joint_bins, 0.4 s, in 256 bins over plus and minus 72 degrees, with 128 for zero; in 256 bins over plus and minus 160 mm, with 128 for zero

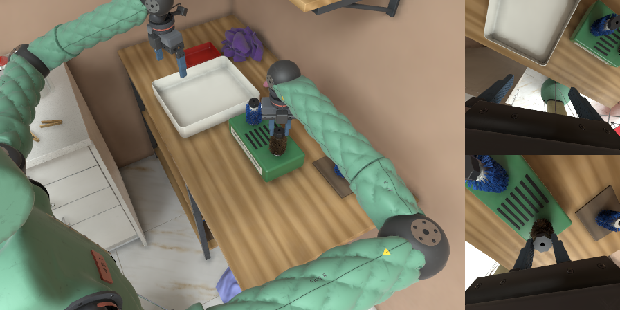R joints 85 22 -86 96 -95 93 -152, 767 61 167, 0 -1 -100, 72 -69 1, 34. L joints 64 65 -43 120 92 -115 52, 631 393 312, 0 0 -100, 0 -100 0, 110. Torso joints 652. Camera 191 -406 974, 40 48 -78, 74 -67 -4

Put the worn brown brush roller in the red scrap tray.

128 128 128 128 128 128 128 73 128 128 128 128 128 128 128 255 128
